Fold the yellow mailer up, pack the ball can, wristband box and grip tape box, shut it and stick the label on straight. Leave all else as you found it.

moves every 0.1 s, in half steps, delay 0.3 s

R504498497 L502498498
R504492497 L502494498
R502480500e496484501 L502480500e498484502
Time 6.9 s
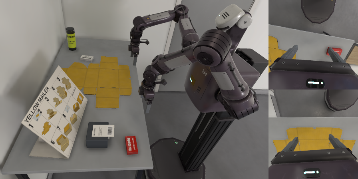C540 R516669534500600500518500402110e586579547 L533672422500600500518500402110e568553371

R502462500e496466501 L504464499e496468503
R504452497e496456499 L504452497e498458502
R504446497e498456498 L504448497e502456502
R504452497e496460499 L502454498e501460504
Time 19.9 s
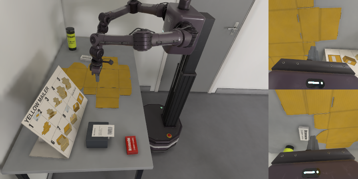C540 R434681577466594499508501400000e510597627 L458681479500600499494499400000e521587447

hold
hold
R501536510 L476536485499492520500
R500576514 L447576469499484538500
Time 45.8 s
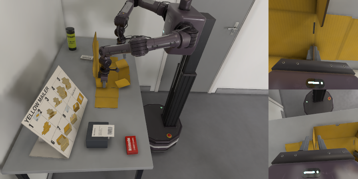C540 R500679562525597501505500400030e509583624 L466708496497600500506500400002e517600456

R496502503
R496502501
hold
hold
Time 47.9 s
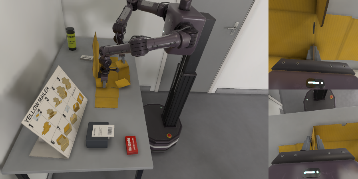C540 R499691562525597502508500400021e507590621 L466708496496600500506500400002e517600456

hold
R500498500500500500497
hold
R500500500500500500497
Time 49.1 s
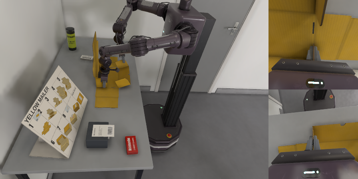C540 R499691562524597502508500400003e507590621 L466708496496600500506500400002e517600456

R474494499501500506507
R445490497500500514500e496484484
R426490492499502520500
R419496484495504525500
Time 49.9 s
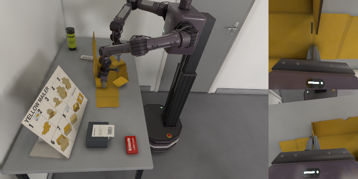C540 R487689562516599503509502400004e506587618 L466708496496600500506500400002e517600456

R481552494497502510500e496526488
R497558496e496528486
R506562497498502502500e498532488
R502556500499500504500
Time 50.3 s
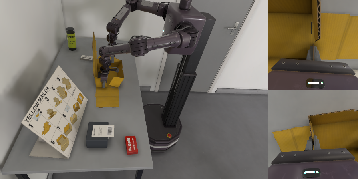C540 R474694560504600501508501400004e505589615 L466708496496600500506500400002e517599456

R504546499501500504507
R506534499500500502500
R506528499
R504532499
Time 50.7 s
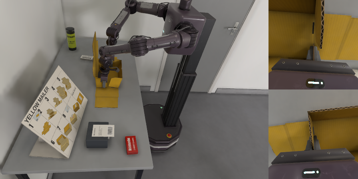C540 R473704560501600500508500400003e505594613 L466708496496600500506500400002e517600456

R498536500
R492538499499500506537
R492534499
hold
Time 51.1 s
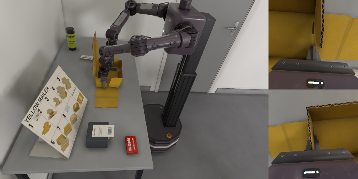C540 R472706560503600500508500400003e504596612 L466708496496600500506500400002e517600456

R500528500499502510500
R504528501
R510526503 L516522500
hold
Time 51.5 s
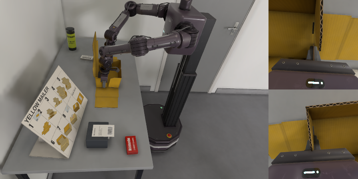C540 R471708560504600500508500400009e504597610 L466708496496600500506500400002e517600456

hold
R510526503501500508500
R502522502500500516500
R496518501499500526500e510520529
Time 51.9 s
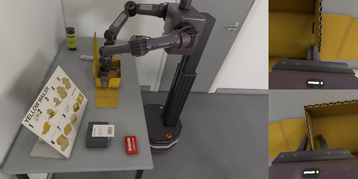C540 R470708559503600500507500400040e504597610 L466708496496600500505500400002e517600456

R490516501498500533500
R488514504499500534500
R488514504500500534500
R490514503500500532500
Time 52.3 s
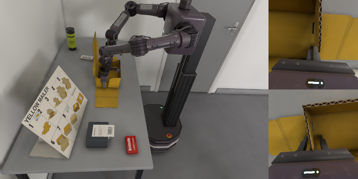C540 R467707559492600499507499400040e505598613 L466708496496600500505500400002e517599456

R498516502499498522500e508522515
hold
hold
hold
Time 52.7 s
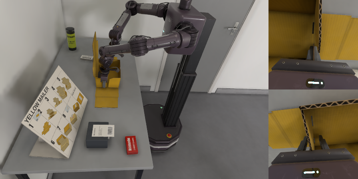C540 R463705559473596498507500400040e506598618 L466708496496600500506500400002e517599456

R504522503
R498524502
R496524503
R496522503
hold
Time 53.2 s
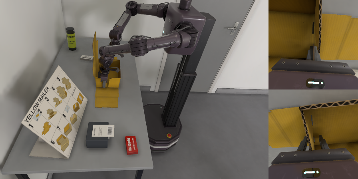C540 R463705559472596498507500400040e507599619 L466708496496600500505500400002e517599456

hold
hold
hold
hold
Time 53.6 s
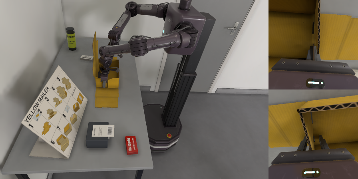C540 R460707559472596498507500400040e506600618 L466708496496600500505500400002e517599456

R498512502
R494514501
R488514502
R488514502
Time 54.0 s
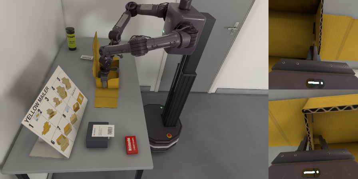C540 R461707559471596497508500400040e507600618 L466708497496600500505500400002e517599456

R492514501
hold
hold
L500494500500500500500
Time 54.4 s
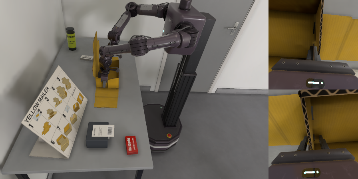C540 R459708559471596497508500400040e506601617 L466708497496600500505500400002e517599456

hold
hold
hold
hold
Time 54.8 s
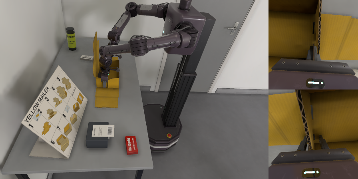C540 R458708559470595497508500400040e506601617 L466707496496600499505499400002e517599456

L502492502500500500500
hold
R504510501
hold
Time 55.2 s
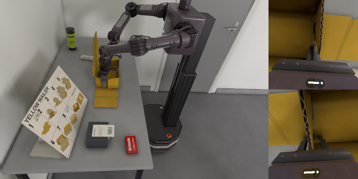C540 R458708559469595497508500400040e506601617 L466707496496600499505499400002e517599456

L502498500
R504510501500500500494 L502504500502500500538
hold
hold
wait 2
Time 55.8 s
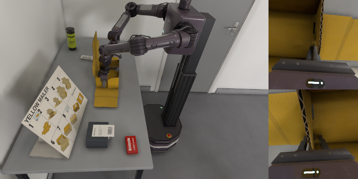C540 R458708559470595497508500400040e506601617 L466706496496600498505498400002e517599456

R502510502500500500494
hold
R502510502500500500494
hold
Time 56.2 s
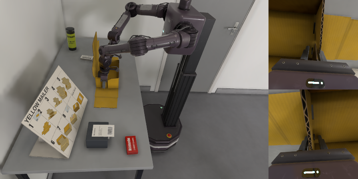C540 R458708559470595498508500400034e506601617 L466707496497600499505499400035e517599456

R504510501500500500494
hold
R502510502500500500494
hold
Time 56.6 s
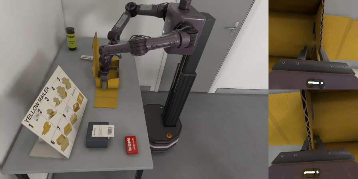C540 R458708559470595498508500400022e506601617 L466707496497600499505499400040e517599456

R503510504500500500497
L500500502
R503510504500500500497
hold
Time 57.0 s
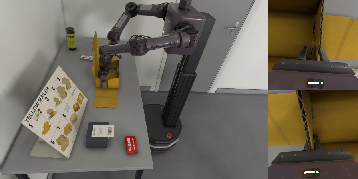C540 R458708558470595498508500400011e506601617 L466707496497600499505499400040e517599456

hold
L502498500502500498500
L504496501503502494500
L508494501502502502500
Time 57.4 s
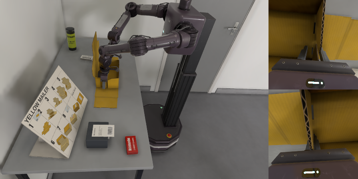C540 R458708559470595498508500400003e506601617 L466707497497600499505499400040e517599456

L516492502499500522500
L524488501497498537500
L527486503499498540500
L521490503500500532500
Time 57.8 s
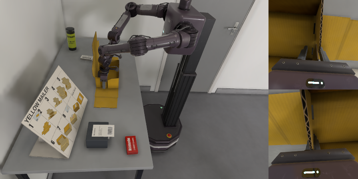C540 R458708559470595498508500400002e506601617 L466706497498600500505500400040e517599455

L510502503500500516500
L500514502e497504506
L496516501
L496518501
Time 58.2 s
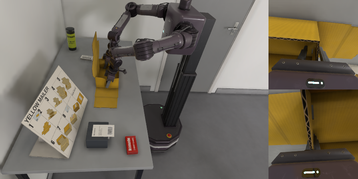C540 R458708559470595498508500400002e506601617 L472704497471596499505500400040e523598443

R502510502500500500500 L494522499
L492522499
L492522499
hold
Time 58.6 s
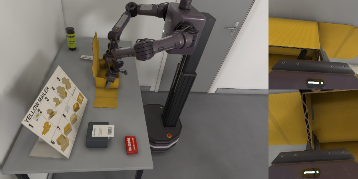C540 R458708559469595498508500400002e506601617 L471705497470595499505500400040e523598444

hold
L485520496498500502490
L479520497498500502460
L485522496
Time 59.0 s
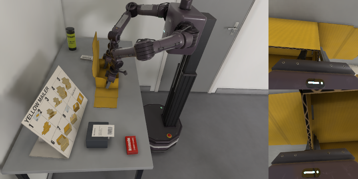C540 R458708559469595498507500400002e506601617 L471706497470595499505500400040e523598444

L492520499500500502500
hold
hold
hold
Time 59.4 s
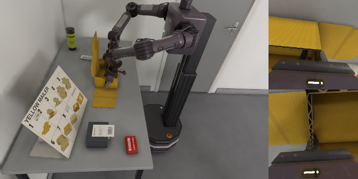C540 R458708559469595498506500400002e506601617 L469706497470595499505500400026e522598445

R503510496500498500528
hold
hold
hold
hold
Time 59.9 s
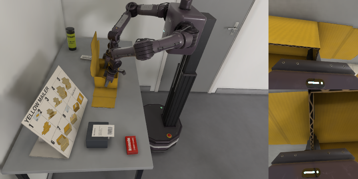C540 R458708559469595498506500400002e506601617 L469705497471596499504500400003e523598445

hold
hold
hold
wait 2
R504506497
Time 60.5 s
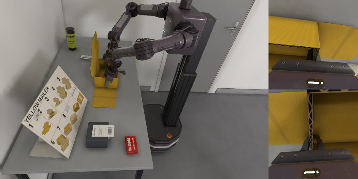C540 R458708559469595498507500400029e506601617 L469705497471596499504500400003e523598445

R504486497
R506460497502500498500
R512430502502500484500 L498522498
R527416505502502467500e496456499
R531412506501504462500e493450491
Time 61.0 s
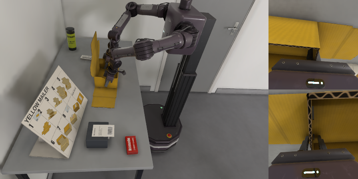C540 R459705559470595498507500400030e506600617 L469705497471596499504500400003e523598445

R530418512503504461520
R519454554503502475500
R509494598503500490500
R504512619504500497500
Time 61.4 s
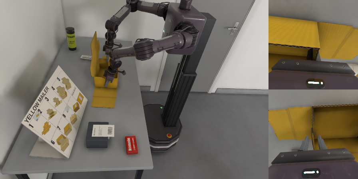C540 R464687560492600499506500400030e506591618 L469705497471596499504500400002e523598445

R502514619504500499500e535496568
R503514617e539494563
R503516615504500499500e538498556
R500534609e532510544
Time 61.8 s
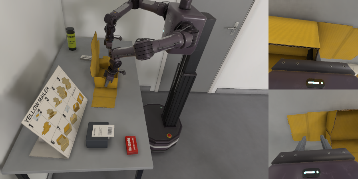C540 R466685581500600502505502400050e510588629 L469705497471596499504500400002e523598445

R497554601e525520535
R495564596e517522522
R495564585
R497562553
